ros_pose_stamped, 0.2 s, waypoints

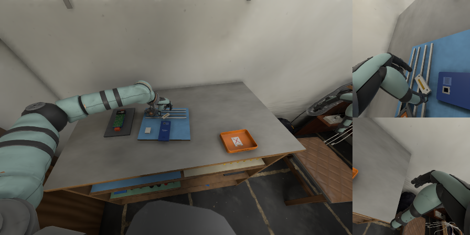R 460 -430 217, 0 0 -100, 100 0 0, 81, tips 13 -10 103, 18 89 104, 3 90 105. L 571 141 52, -1 0 -100, -79 62 1, 40, tips 13 -3 104, 12 -75 105, 5 -37 62. Base. Head 8 41. Camera 145 11 510, 65 11 -75, 15 -99 -2
right_pose: {position: {x: 0.4604, y: -0.4297, z: 0.2169}, orientation: {x: 0.707, y: 0.707, z: 0.002, w: 0.001}}
right_gripper: {position: 0.0806}
right_thumb: {thumb_x: 0.0126, thumb_y: -0.0103, thumb_z: 0.1033}
right_index: {index_x: 0.0178, index_y: 0.0890, index_z: 0.1043}
right_middle: {middle_x: 0.0034, middle_y: 0.0896, middle_z: 0.1053}
left_pose: {position: {x: 0.5707, y: 0.1411, z: 0.0516}, orientation: {x: 0.438, y: -0.899, z: -0.003, w: 0.002}}
left_gripper: {position: 0.0396}
left_thumb: {thumb_x: 0.0127, thumb_y: -0.0034, thumb_z: 0.1041}
left_index: {index_x: 0.0124, index_y: -0.0745, index_z: 0.1052}
left_middle: {middle_x: 0.0054, middle_y: -0.0366, middle_z: 0.0624}
base: {forward: 0.0000, left: 0.0000, turn_left: 0.000}
head: {pan: 0.148, tilt: 0.718}

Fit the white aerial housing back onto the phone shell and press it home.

right_pose: {position: {x: 0.4607, y: -0.4288, z: 0.2170}, orientation: {x: 0.707, y: 0.707, z: 0.000, w: -0.001}}
left_pose: {position: {x: 0.5705, y: 0.1423, z: 0.0487}, orientation: {x: 0.430, y: -0.903, z: -0.001, w: 0.002}}
left_thumb: {thumb_x: 0.0126, thumb_y: -0.0033, thumb_z: 0.1040}
left_index: {index_x: 0.0124, index_y: -0.0747, index_z: 0.1052}
left_middle: {middle_x: 0.0054, middle_y: -0.0366, middle_z: 0.0625}
base: {forward: 0.0000, left: -0.0005, turn_left: -0.001}
head: {pan: 0.138, tilt: 0.717}
